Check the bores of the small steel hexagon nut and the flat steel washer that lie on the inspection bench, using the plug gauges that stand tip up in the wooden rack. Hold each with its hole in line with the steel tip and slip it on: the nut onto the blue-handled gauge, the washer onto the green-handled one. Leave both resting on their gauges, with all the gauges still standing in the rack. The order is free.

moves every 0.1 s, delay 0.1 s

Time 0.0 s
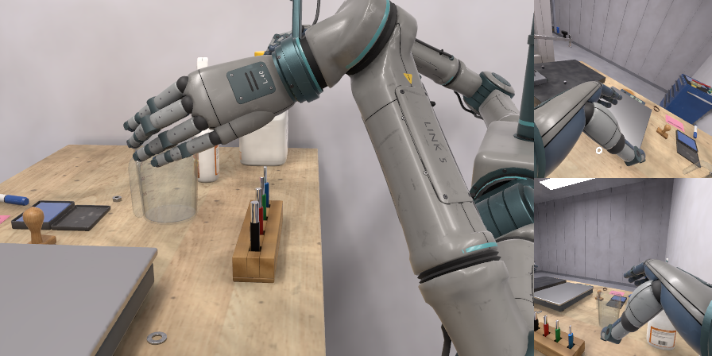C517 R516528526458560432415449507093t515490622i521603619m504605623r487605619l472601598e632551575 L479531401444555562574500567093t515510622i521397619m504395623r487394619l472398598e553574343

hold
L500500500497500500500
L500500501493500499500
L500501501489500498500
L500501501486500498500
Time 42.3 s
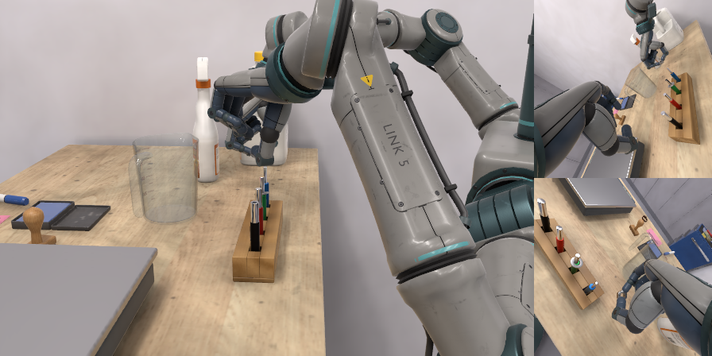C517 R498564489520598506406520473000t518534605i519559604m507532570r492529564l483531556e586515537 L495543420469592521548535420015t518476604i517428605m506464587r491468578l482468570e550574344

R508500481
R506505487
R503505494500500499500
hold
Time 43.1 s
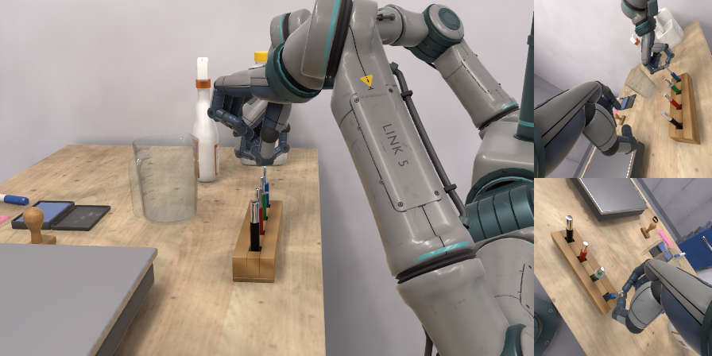C517 R502565481524597507407525473000t518534605i519559604m507532570r492529564l483531556e586513534 L495543420469592521548535420015t518476604i517428605m506464587r491468579l482468570e550574344

R499500500499500495500
R499501499499500493500
R499501499499500492500
R499502499499499494500
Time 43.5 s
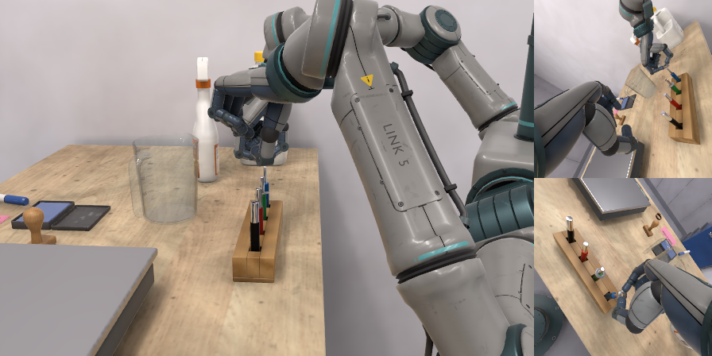C517 R502565481530595506409530473000t518535605i519560605m507532570r492529564l483531556e583514533 L495543420468592521548535420015t518476604i517428605m506464587r491468578l482468570e550574344

R499503499500500496500
R499503500500500498500
R499504501
R499504501
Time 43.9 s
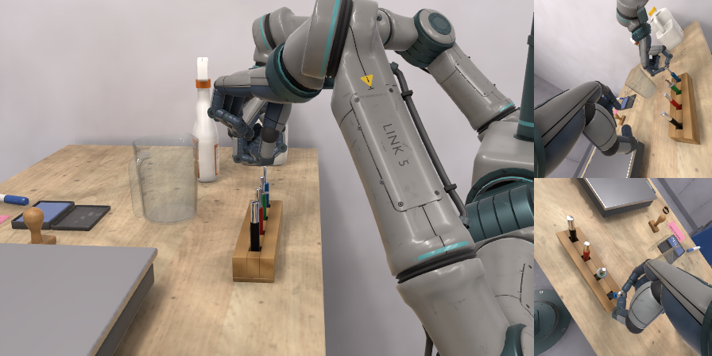C517 R502566481536593505411536472000t518535605i519560605m507532570r492529564l483531556e580516531 L495543420468592521548535420015t518476604i517428605m506464587r491468578l482468570e550574344

R499504501
R499504501
R499504500
R500504500
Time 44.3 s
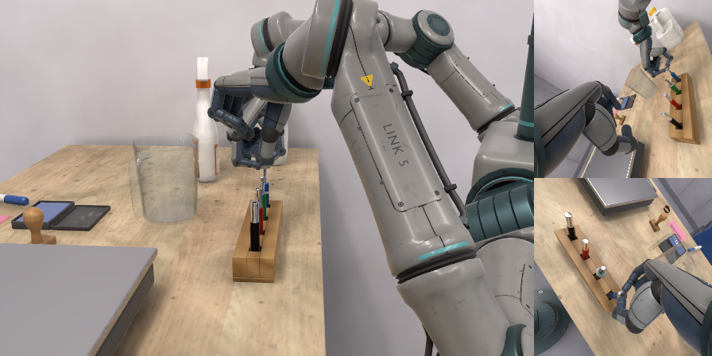C517 R501567481536593505411536472000t518535605i519560605m507532570r492529564l483531556e580516531 L495543420468592521548535420015t518476604i517428605m506464587r491468579l482468570e550574344

R501504500
R501505500
R500505500
R500505500
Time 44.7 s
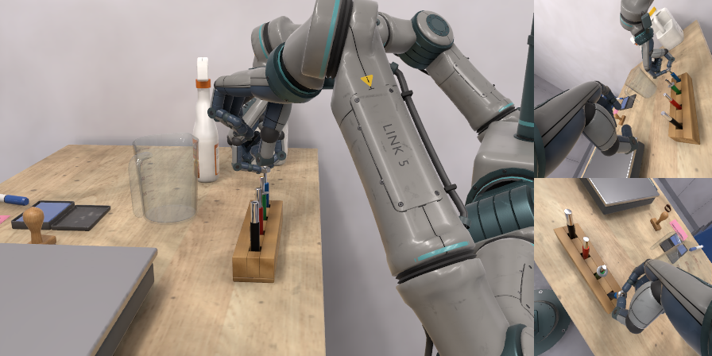C517 R501569481536593505411536472000t518535605i519560605m507532570r492529564l483531556e580516532 L495543420468592521548535420015t518476604i517428605m506464587r491468578l482468570e550574344

R500505500
R500505500e498503503
R500505500e498503503
R500506500e499502502
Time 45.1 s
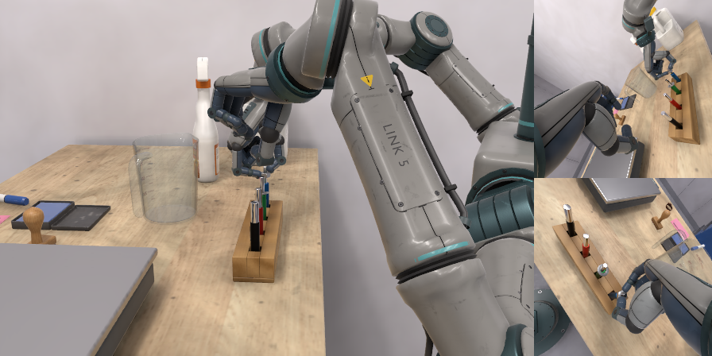C517 R501572481536593505411536472000t518535605i519560605m507532570r492529564l483531556e580517533 L495543420468592521548535420015t518476604i517428605m506464587r491468578l482468570e550574344

R500506500
R500505499
R500505499
hold
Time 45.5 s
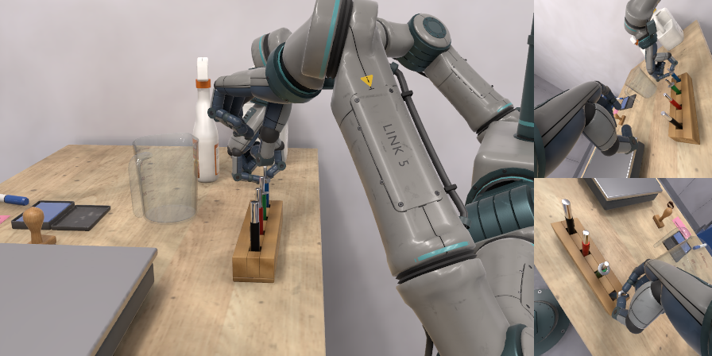C517 R501574481536593505411536472000t518535605i519560605m507532570r492529564l483531556e579518533 L495543420469592521548535420015t518476604i517428605m506464587r491468578l482468570e550574344

R500500500
hold
hold
hold
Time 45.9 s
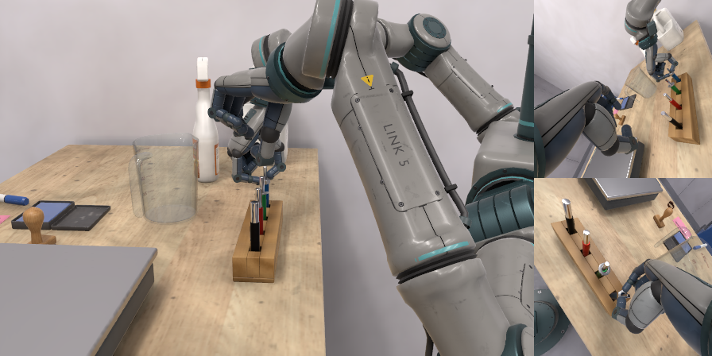C517 R501574481536593505411536472000t518535604i519560604m507532570r492529564l483531556e579518533 L495543420468592521548535420015t518476604i517428605m506464587r491468578l482468570e550574344

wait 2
Rt500505496i501496498
R500500501t500502498i500498499r500500499
Rt500499500i500501500r500499500
Rt500497501i499503500r499500500
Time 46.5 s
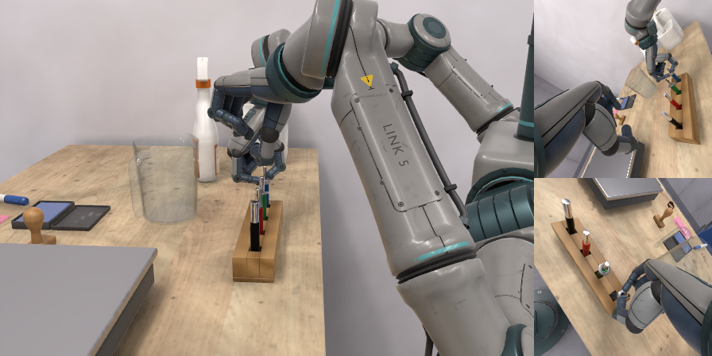C517 R501574481536593505411536472000t518535604i519560604m507532570r492529564l483531556e579518533 L495543420468592521548535420015t518476604i517428605m506464587r491468578l482468570e550574344

Rt500495501i500505501r500501500
Rt500493500i499507501m500501507r500501505l500500506
Rt499496499i499505501m500502509r500501506l500500505
Ri499502500m500502509r499500504l499500509
